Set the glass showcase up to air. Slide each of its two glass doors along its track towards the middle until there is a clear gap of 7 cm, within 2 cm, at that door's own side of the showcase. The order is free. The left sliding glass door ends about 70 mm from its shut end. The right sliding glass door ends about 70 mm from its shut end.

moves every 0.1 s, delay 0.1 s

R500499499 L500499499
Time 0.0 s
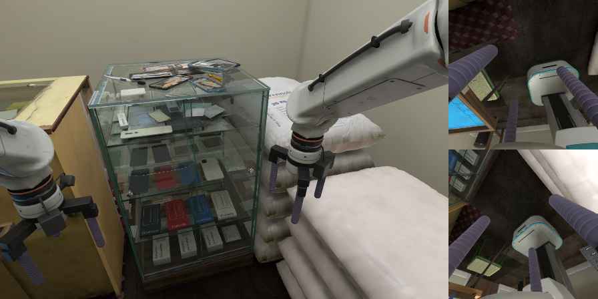C531 R548608360500600500596500529116e564493277 L421615328500600500596500529116e434496247

L500500500
R499500500501500500500 L501500501501500500500
R499502502503500501500 L501501502503499499500
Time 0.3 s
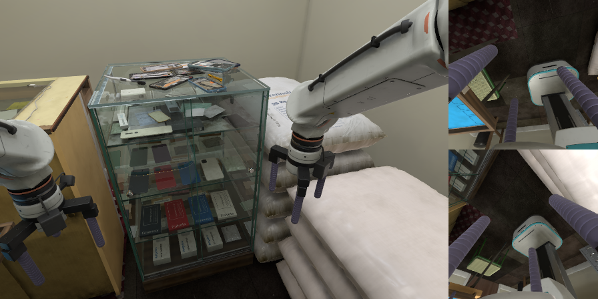C531 R548608360500600500596500529116e564493277 L421615328500600500596500529116e434496248

R498503504504500501496 L501502504504498499496
R498503506505500501500 L501503506505497499500
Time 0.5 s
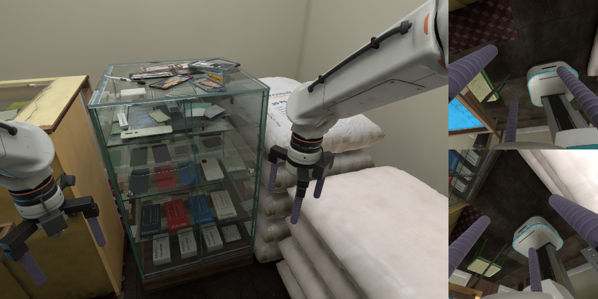C531 R547609360499600502596500529116e565493277 L421615329501600502595498530113e434496247

R498504508506500501493 L501505508506497499497
R499505510507501502500 L501506509507496498500
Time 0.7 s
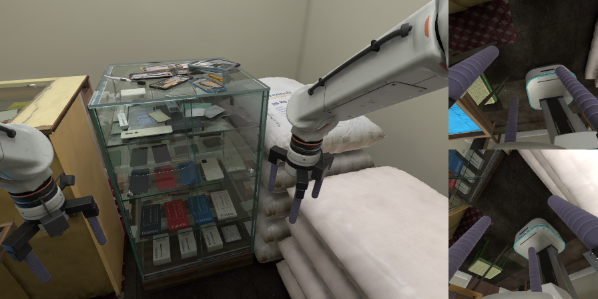C531 R547610362498600506596500529109e564493277 L421616331501600506595497532109e433496247

R498506511508501502497 L500505511508496498497
R497507513509501502500 L500505513510496498500
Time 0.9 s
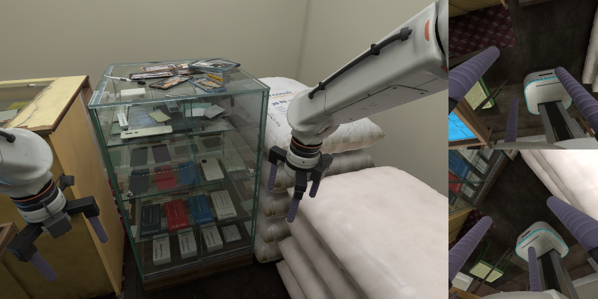C531 R546611365497599512596500528106e565493277 L422618333503599512593493535106e432496247

R497507515510500502496 L501506513511495498496
R496507516511500502500 L502507514511494497500
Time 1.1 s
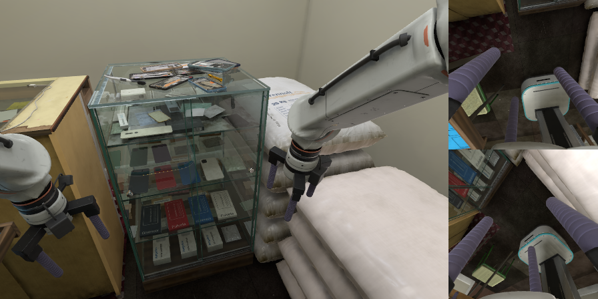C531 R546613368496598519596499527103e565493278 L422619337504598520592489537103e431496247

R496508518512501503495 L501508517512494497495
R496509519513501503500 L501508519513494497500
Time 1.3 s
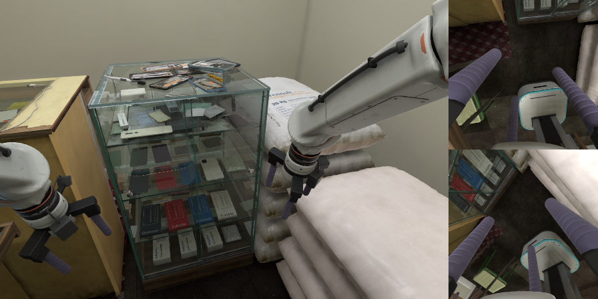C531 R545615372494596527596498527098e564494279 L422621340505596528590484540098e429497248

R496510519513501503495 L503508519514493497495
R495510519514501503500 L503508519514493497500
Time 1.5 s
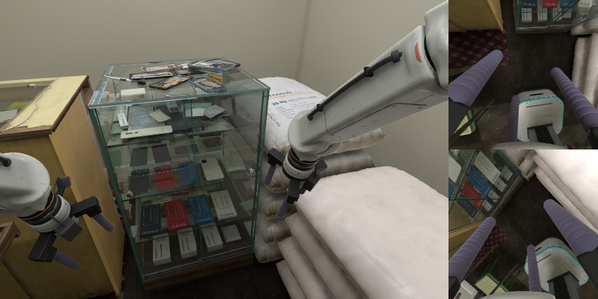C531 R544618376492593536596498526093e564494280 L422623345505593537588478543093e427498249

R495511520514501503495 L502508521515493497495
R496511521515501503500 L501509522515492497500
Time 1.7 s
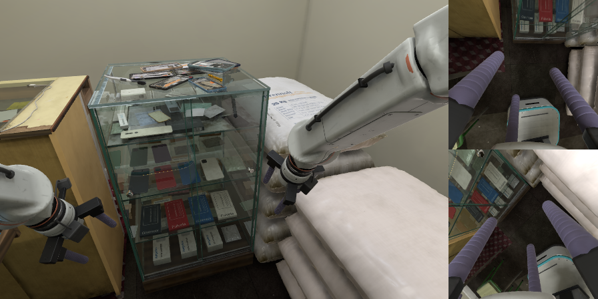C531 R543620381490589545597498525088e562496283 L423625349505588547585471545088e423499251

R496511521515501504495 L501508522516492496495
R495510522515500504500 L502508520516493496500
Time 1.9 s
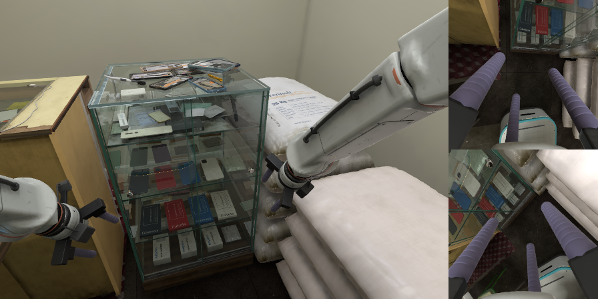C531 R542623386489583555597497524083e562497287 L423627354504582557581464547083e419502253

R493510522515500503495 L501509520516492497495
R493511522516501504500 L502509521516492497500
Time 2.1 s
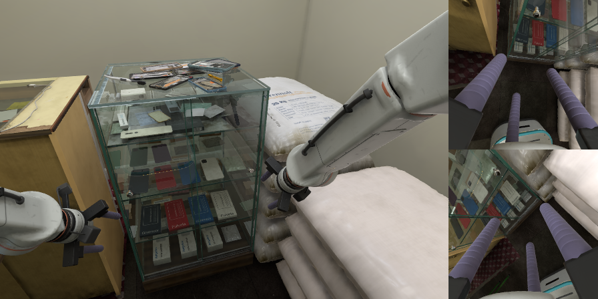C531 R541625390487578561597498524082e562499289 L423629358503576564578458546082e416504255

R495512522516501504495 L502508520516492496495
R496512522515501504500 L502507519516492496500
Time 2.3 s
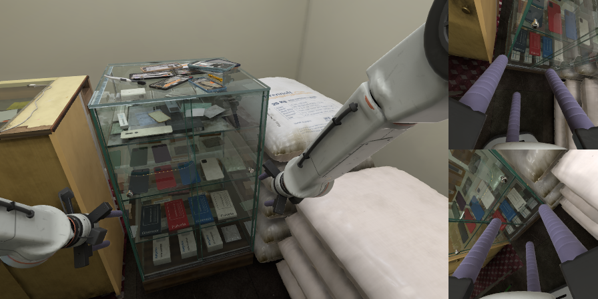C531 R539628396485568572597498523073e559504298 L424632364500566575573449545073e410511261

R496510521515501504495 L502508519516493497495
R496509520515501503500 L502508518516493497500
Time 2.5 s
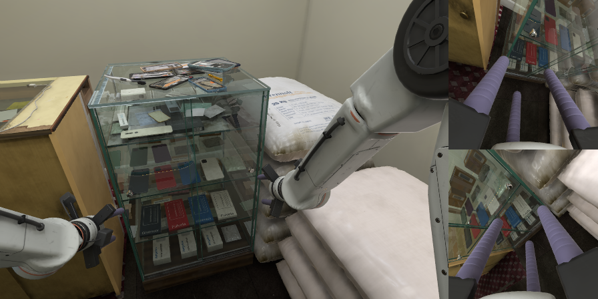C531 R539631401484559579598498522068e558509304 L424634368497557582569442543068e406517266

R495509520515501503496 L501507517516493496496
R495509519515501503500 L501506517515493496500
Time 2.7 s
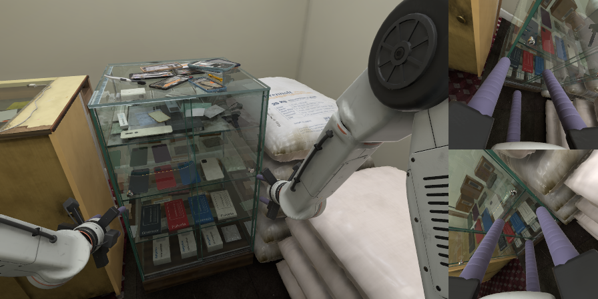C531 R537633406483550585598498521063e555514310 L424636372493547588565435540063e404523271

R496508518514501503495 L502506516515493497495
R496508517514501503500 L503506516514493497500
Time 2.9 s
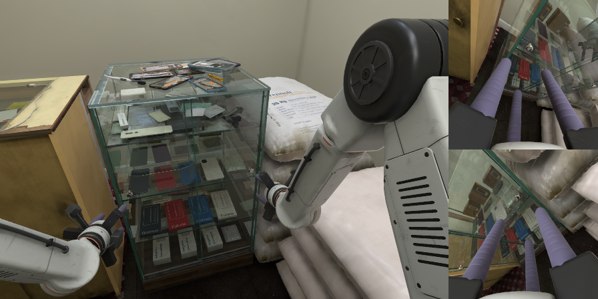C531 R537635410483540590598498520059e552521316 L425637376489538592561429536059e405530277

R496508516513500503497 L502505515513493497497
R496507514512500503500 L501505514513494498500
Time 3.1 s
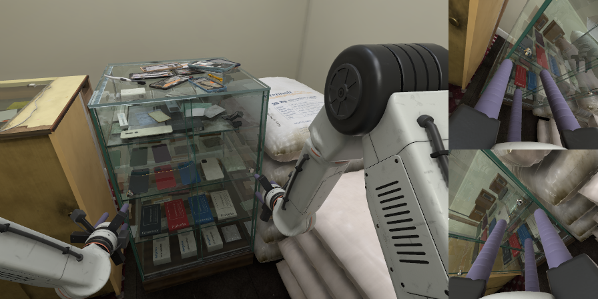C531 R536637414483530594598498519055e550527320 L425639380485528595557424532055e407536282

R496505513512501503497 L501504512512494498497
R496505512511501503500 L501504511511495497500
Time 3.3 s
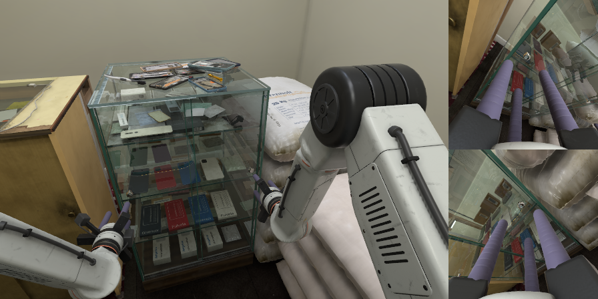C531 R535639417482521596598499518052e547534324 L425640383481520596554421527052e410541287

R497505512509500502500 L501504510510495498500
R498505511508500502500 L500503509509496498500
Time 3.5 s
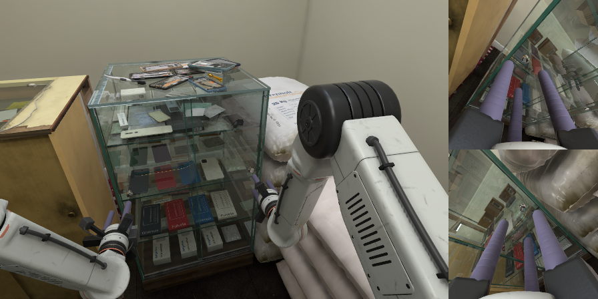C531 R534640420482514597598499518052e545539327 L425641386478513597552417523052e413546290

R498504509508501502497 L501502509508496498497
R498503507507501501500 L500502507506496499500
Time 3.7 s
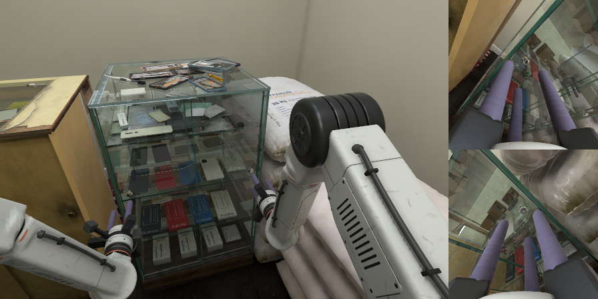C531 R534642423482508598598500518049e543545329 L425642388475507597550415519049e415550292

R498502505505500501500 L500501505505498499500
R499501503503500501500 L500500503504498499500
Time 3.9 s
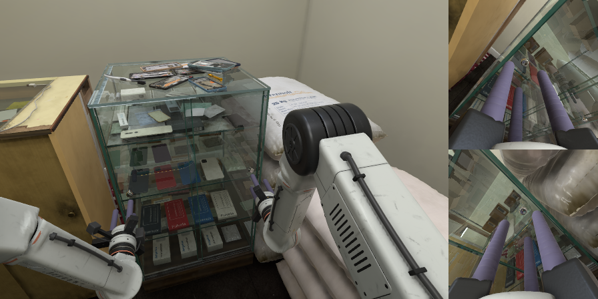C531 R533643424483503598599500517049e542548330 L426643389472503596549414517049e416553294

R499500502502500500500 L500501501
R499500501502500500500 L500500500501500500500
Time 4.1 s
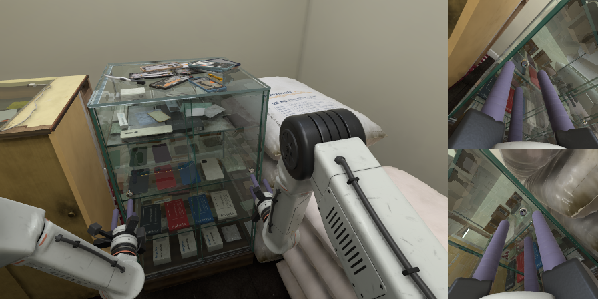C531 R533643425483501599599500517049e542549330 L426643390471501596548413515049e417554295

L500499499501500500500
L500499499
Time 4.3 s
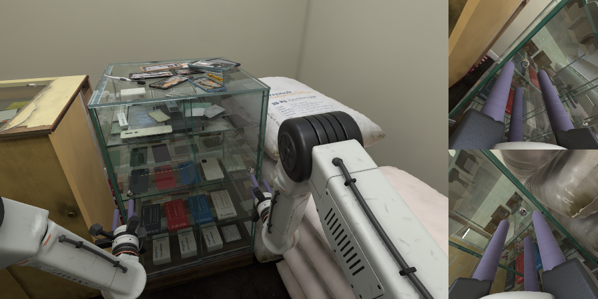C531 R533643426483500599599500517049e541550331 L426643390471500596548413514049e417555295

hold
hold
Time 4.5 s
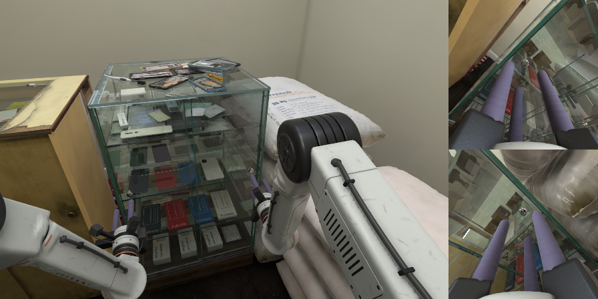C531 R533643426483500599599500517049e541550331 L426643390471500596548413514049e418555295

hold
R500498499
R500497499 L500498499
hold
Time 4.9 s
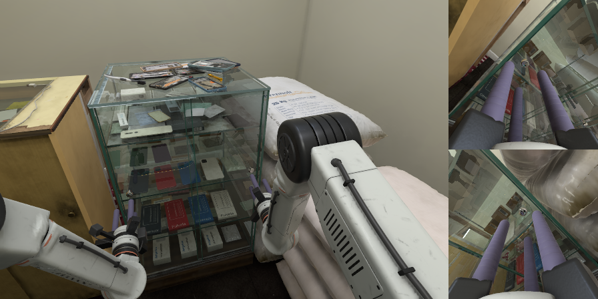C531 R533643426483500599599500517049e541550330 L426643390471500596548413514049e418554295

hold
hold
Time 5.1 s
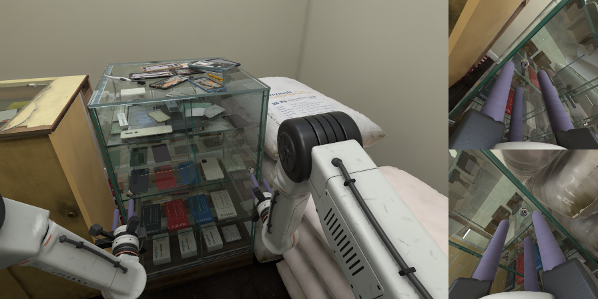C531 R533643426483500599599500517049e541550330 L426643390471500596548413514049e417554295

L499499500
R499499501 L498498501
R499499503 L498498503
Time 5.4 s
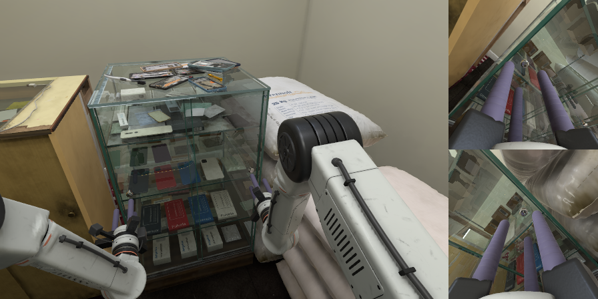C531 R533643426483500599599500517049e541550330 L425643391471500596548413514049e417554295

R499499504 L499498504
R499499505500499500500 L499499505
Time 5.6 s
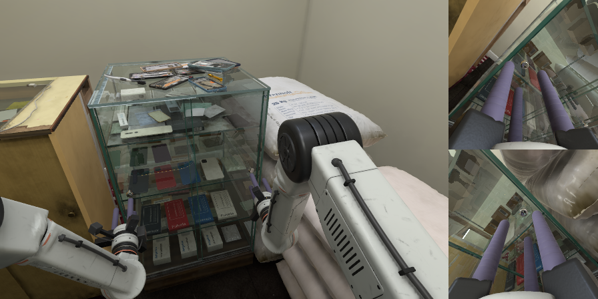C531 R532643427483500599599500517049e542550331 L425643392471500596548413514049e417555295

R499499504 L499499505
R499499504 L499499505
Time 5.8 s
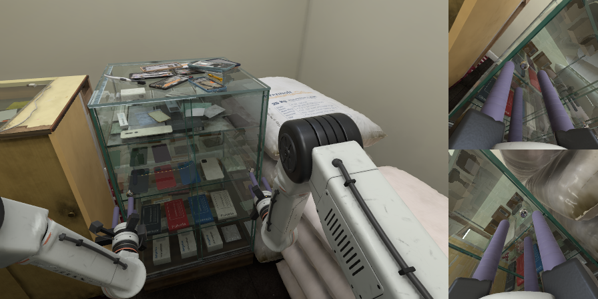C531 R532643428482500598598500518049e542551331 L425643393471500596548413514049e417555295

R499498504 L499499505
R499498504500499500500 L498499504
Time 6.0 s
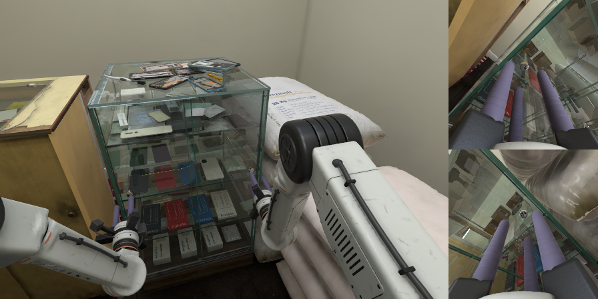C531 R532643429482500598598500518049e542551331 L424643394471500596548413514049e417556295

R499498504 L498498504
R500498505 L498498505
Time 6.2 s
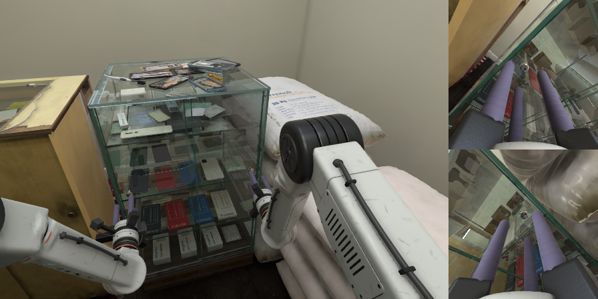C531 R532643430481500598598500519049e543551331 L424642395471500596548413514049e416556295

R500498505 L499499505
R499498504500499500500 L499499504
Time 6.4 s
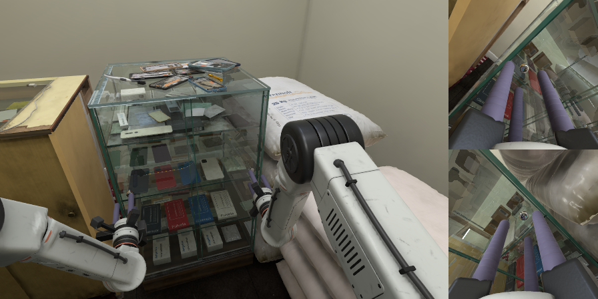C531 R532643432481500598598500519049e543552331 L424643397471500596548413514049e416557295

R498498504 L499498504
R499498505 L498498505
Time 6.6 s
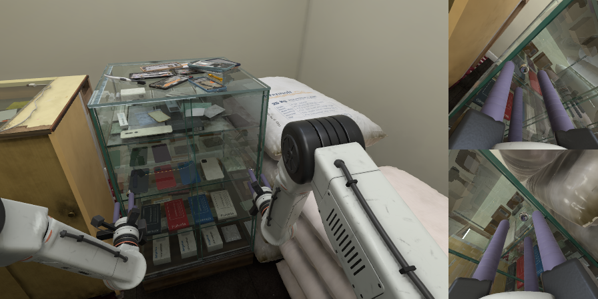C531 R531643433480500598598500520049e543552331 L423642398471500596548413514049e416557295

R499498505 L498499505
R499498504500499500500 L499499505
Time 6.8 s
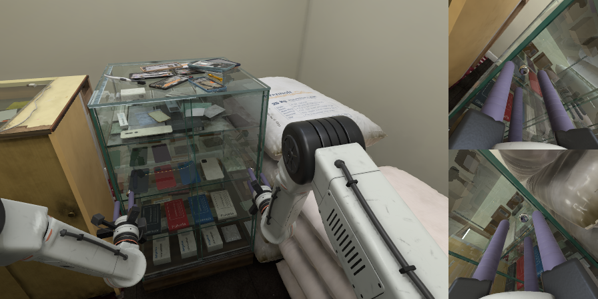C531 R531642434480500598598500520049e544552332 L423642399471500596548413514049e416557295

R499498504 L499498505
R499499504 L499498504
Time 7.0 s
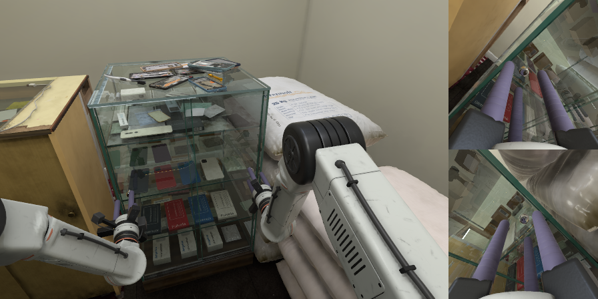C531 R531642435479500598598500521049e544552332 L423642401471500596548413514049e416558295

R498499504 L499499504
R499498504500499500500 L499499504
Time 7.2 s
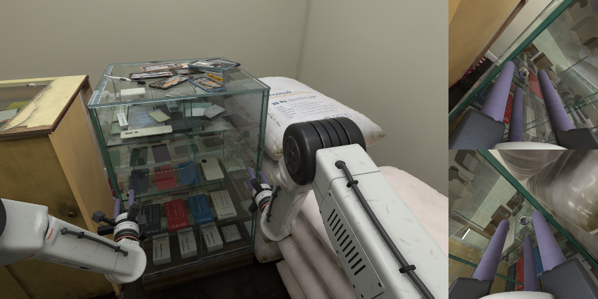C531 R531642436479500598598500521049e544553332 L423642402471500596548413514049e416558295

R499499504 L499499504
R499499504 L498499505
